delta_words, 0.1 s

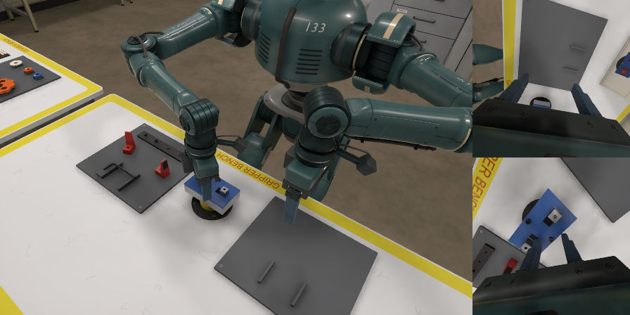R -62 573 504, 0 100 0, 31 0 -95, 40. L 139 477 389, 0 100 -1, -59 -1 -81, 85. Base. Camera 1459, 2 68 73, 100 -3 0

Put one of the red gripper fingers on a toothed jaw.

R left 1 up 17 away 2 cw 5 L right 0
